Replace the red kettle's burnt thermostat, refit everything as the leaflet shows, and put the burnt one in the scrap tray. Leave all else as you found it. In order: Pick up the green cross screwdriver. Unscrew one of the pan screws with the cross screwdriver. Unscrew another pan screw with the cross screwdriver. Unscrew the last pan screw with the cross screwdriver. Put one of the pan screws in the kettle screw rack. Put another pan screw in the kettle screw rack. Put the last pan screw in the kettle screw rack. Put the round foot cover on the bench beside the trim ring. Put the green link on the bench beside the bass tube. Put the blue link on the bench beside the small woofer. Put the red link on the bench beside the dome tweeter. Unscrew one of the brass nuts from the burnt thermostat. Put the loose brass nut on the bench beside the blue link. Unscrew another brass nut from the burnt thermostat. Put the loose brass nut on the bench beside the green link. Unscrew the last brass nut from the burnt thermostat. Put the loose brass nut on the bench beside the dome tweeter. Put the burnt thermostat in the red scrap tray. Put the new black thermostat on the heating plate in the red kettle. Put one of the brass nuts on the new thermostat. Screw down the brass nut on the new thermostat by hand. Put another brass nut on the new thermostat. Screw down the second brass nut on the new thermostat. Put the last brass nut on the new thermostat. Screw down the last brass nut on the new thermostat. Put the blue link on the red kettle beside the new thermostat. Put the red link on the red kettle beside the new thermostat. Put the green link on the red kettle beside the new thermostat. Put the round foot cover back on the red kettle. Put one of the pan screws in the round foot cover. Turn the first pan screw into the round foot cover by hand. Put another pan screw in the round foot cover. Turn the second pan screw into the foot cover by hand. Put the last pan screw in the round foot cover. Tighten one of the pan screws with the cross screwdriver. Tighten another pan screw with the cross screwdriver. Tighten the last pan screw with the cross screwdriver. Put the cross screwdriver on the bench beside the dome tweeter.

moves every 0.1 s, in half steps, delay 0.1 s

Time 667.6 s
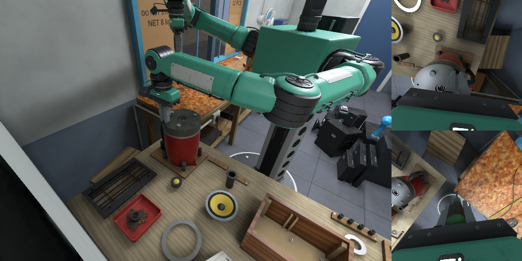C537 R486549470500600500477500597029e501522557 L480591387500600500432500573008e562543342

L504500502500606500500
L504500502500606500500
L504500502500600500500
L504500502500562500500
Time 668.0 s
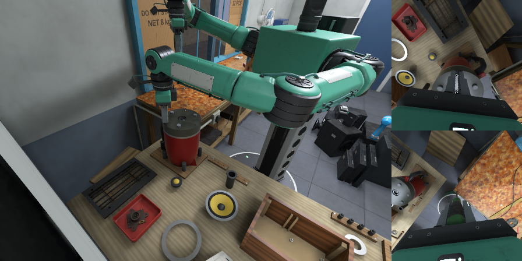C537 R486549470500600500477500597029e501522557 L480591388499600500503500600008e562543342

L506500501502522499500
hold
hold
L504498499500500500500
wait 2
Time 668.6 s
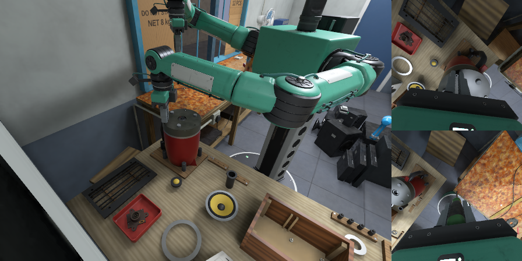C537 R486550470500600500477500597029e501522557 L480591388500600500514500599008e562543342

hold
L504498499500500500500
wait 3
L503498500500500500514
L503498500500500500507
hold
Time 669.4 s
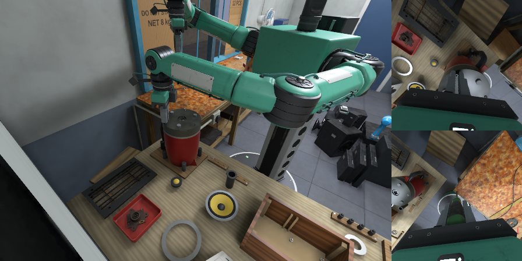C537 R486549470500600500477500597029e501522557 L480591388500600500514500599008e562543342

hold
hold
hold
hold
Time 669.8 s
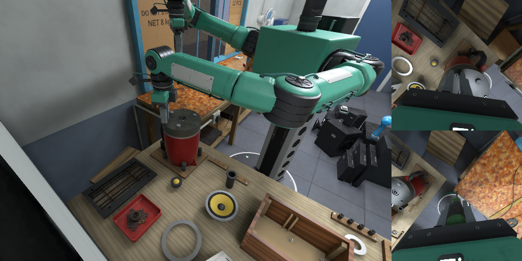C537 R486549470500600500477500597029e501522557 L480591388500600500514500599015e562543342

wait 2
L504494499
L504480499500498500500
L510466500
L540466502
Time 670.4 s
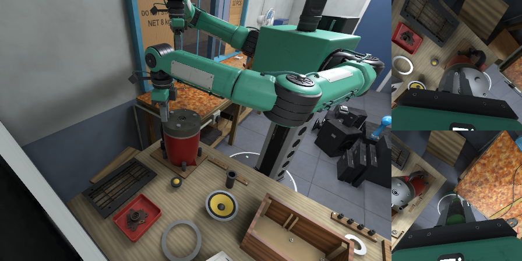C537 R486549470500600500477500597029e501522557 L481587388500600500513500599015e562541342

L574472503
L595486503
L609496505500502500500
L615498503
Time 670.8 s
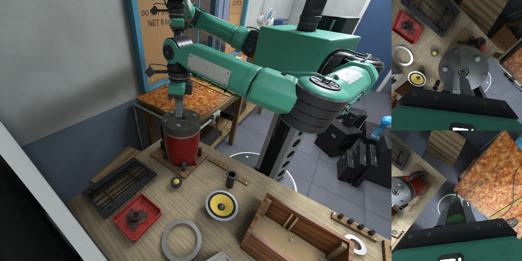C537 R486549470500600500477500597029e501522557 L500584389499600500513500599015e572540331

L615498503500502497500
L612502503500502497500
L606512505502504499500
L586540505
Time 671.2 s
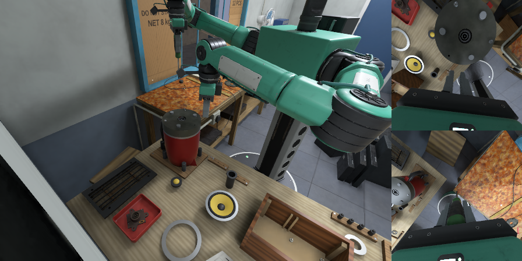C537 R486549470500600500477500597029e501522557 L523585390499600500515500599015e584542320

L564572503500502497500
L532594502500502497500
L510604503
L501610502500502500500e501556504
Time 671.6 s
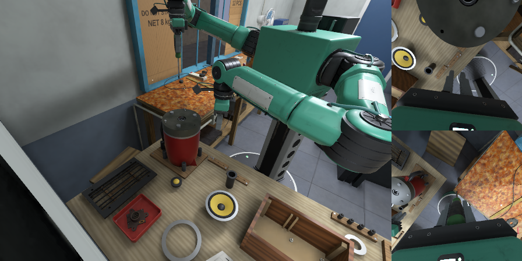C537 R486549470500600500477500597029e501522557 L531604390500600500516500599015e588553317

L502610499500504500500e504550502
L503606498
L503600498500502500500
L503580500501502502500
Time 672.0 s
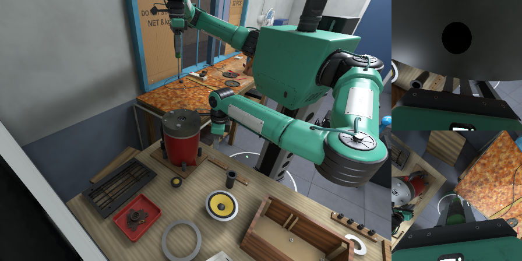C537 R486549470500600500477500597029e501522557 L531628390501600500518500598015e589564318

L502564503501504502500
L501542502
L503526500498502501500
L503512500
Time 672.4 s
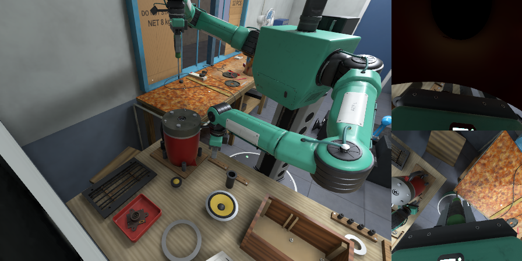C537 R486549470500600500477500597029e501522557 L531639390500600500520500598015e589569319

hold
L502498499
hold
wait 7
L500508500
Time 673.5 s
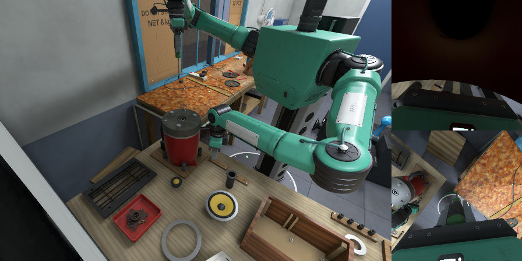C537 R486549470500600500477500597029e501522557 L531639390500600500521500598015e589569319

L498516501
L498518501
L498512501
L501506502
